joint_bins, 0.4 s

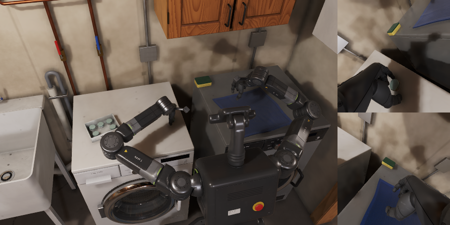R joints 116 50 -61 108 -102 96 -123, 549 -199 127, 0 14 -99, 100 0 0, 28, tips 15 17 124, 15 76 126, 6 44 74, -10 40 66, -21 39 60. L joints 123 50 -91 113 79 -68 43, 554 148 15, 0 0 -100, -92 40 0, 29, tips 15 -16 124, 15 -77 125, 6 -44 74, -10 -40 66, -21 -39 59. Torso joints 105. Camera -442 386 1081, 69 -15 -70, -23 -97 -1

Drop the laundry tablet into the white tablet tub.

128 128 128 128 128 128 128 74 128 128 128 128 128 128 128 128 128 128 128 128 128 128 128 127 128 128 128 128 128 128 61 128 123 128 128 132 128 128 128 128 128 128 128 128 128 128 128
